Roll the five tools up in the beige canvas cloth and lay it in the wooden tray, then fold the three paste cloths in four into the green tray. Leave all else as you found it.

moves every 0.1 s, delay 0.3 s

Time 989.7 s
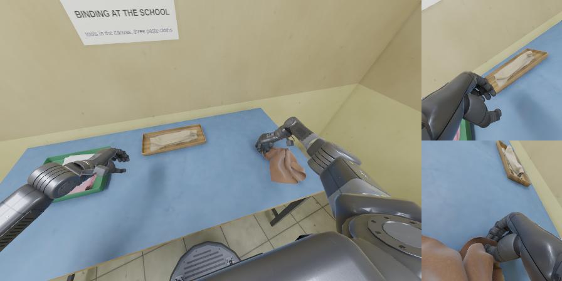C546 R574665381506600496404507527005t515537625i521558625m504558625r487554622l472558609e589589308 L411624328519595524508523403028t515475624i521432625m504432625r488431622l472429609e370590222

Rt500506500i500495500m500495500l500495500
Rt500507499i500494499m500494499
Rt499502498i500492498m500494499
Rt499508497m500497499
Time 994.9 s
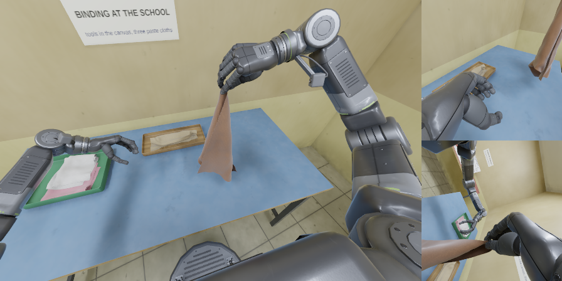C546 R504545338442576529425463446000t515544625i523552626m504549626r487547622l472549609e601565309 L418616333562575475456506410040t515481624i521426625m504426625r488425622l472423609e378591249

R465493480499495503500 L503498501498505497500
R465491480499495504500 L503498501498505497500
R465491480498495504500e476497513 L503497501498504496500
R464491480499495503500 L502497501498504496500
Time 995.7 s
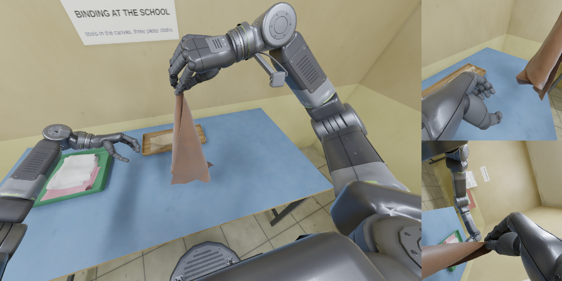C546 R476539323432571518436456437000t514544625i522552626m504549626r487547622l472549609e581564321 L420615334565566462445506416040t515481624i521426625m504426625r488425622l472423609e384590258

R477494486499497503500 L502498501499503497500
R484496489500497502500 L502498500499502498500
R491498493500498502500 L502498500
R496498496 L502498499500501500500
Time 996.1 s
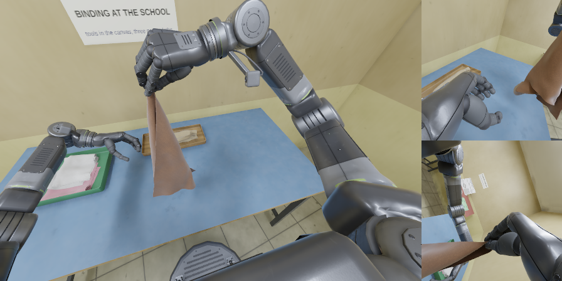C546 R463536316429570512442453434000t514544625i522552626m504549626r487547622l472549609e570563325 L420614335565562457441506420040t515481624i521426625m504426625r488425622l472423609e387589262

hold
hold
hold
hold
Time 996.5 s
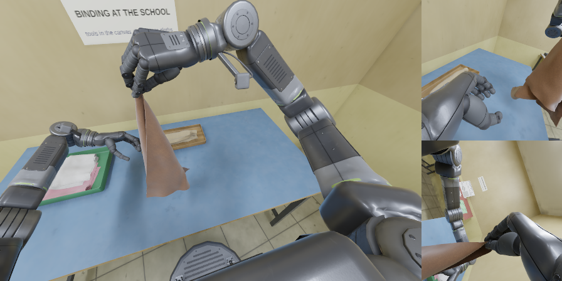C546 R460535315428568511444452433000t514544625i522552626m504549626r487547622l472549609e567563325 L420614335565562456440507420040t515481624i521426625m504426625r488425622l472423609e387589263

hold
hold
R502499499
R503499499
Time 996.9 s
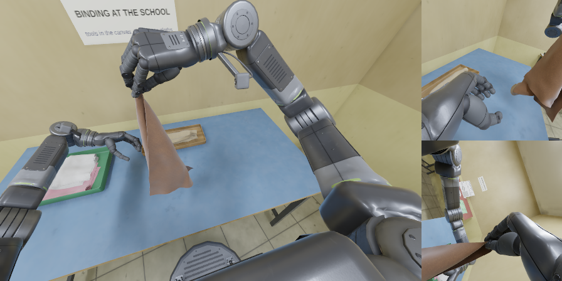C546 R460535315428568511444452433000t514544625i522552626m504549626r487547622l472549609e567563325 L420614335565562456440507420040t515481624i521426625m504426625r488425622l472423609e387589263

hold
hold
hold
hold
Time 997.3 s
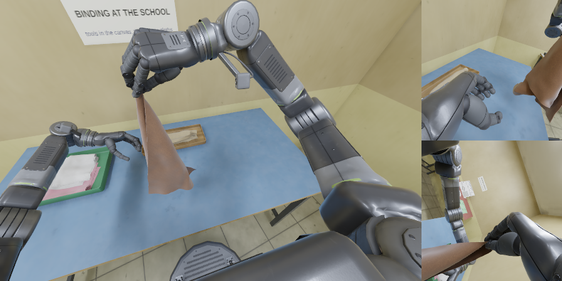C546 R461535315428568511444452433000t514544625i522552626m504549626r487547622l472549609e567563325 L420614335565562456440507420040t515481624i521426625m504426625r488425622l472423609e387589263

hold
hold
hold
hold
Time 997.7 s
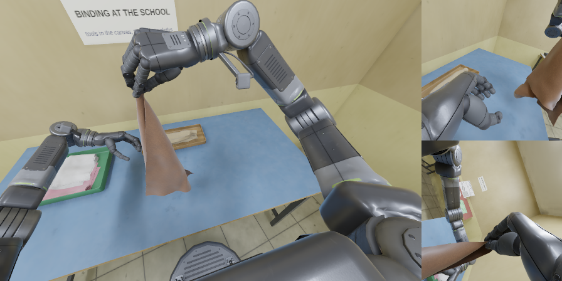C546 R461535315428568511444452433000t514544625i522552626m504549626r487547622l472549609e567563325 L420614335565562456440507420040t515481624i521426625m504426625r488425622l472423609e387589263

hold
hold
hold
hold
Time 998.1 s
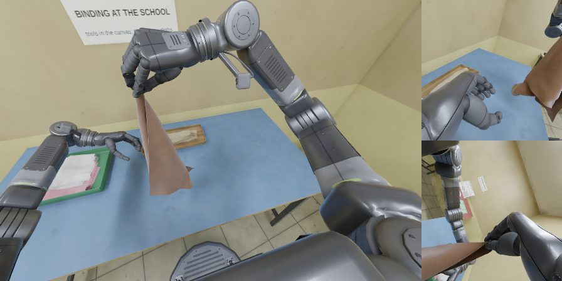C546 R461535315428568511444452433000t514544625i522552626m504549626r487547622l472549609e567563325 L420614335565562456440507420040t515481624i521426625m504426625r488425622l472423609e387589263

hold
hold
hold
hold
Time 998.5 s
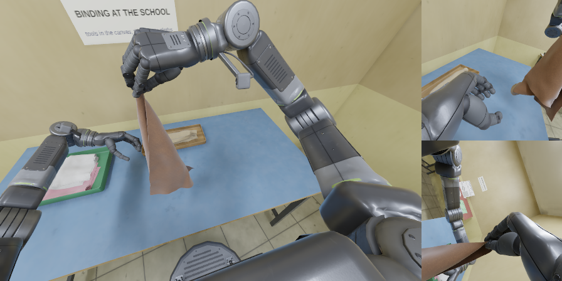C546 R461535315428568511444452433000t514544625i522552626m504549626r487547622l472549609e567563325 L420614335565562456440507420040t515481624i521426625m504426625r488425622l472423609e387589263

hold
hold
hold
hold
